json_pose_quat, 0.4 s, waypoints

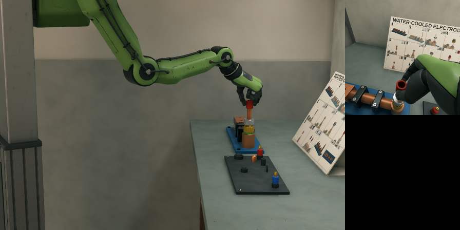R 668 -160 173, 23 36 -90, 84 -54 0, 9, tips 15 31 124, 15 65 125, 7 45 63, -11 43 56. Base. Camera -486 -1779 560, 45 86 -22, 89 -46 1
{"arm": {"position": [0.668, -0.160, 0.173], "rotation": [0.105, -0.855, -0.469, -0.193], "gripper": 0.009, "thumb": [0.015, 0.031, 0.124], "index": [0.015, 0.065, 0.125], "middle": [0.007, 0.045, 0.063], "ring": [-0.011, 0.043, 0.056]}, "base": [0.000, 0.000, 0.000]}

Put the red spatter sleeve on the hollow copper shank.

{"arm": {"position": [0.668, -0.161, 0.166], "gripper": 0.000, "thumb": [0.016, 0.046, 0.119], "index": [0.018, 0.050, 0.120], "middle": [0.007, 0.044, 0.064]}, "base": [0.000, 0.000, -0.001]}
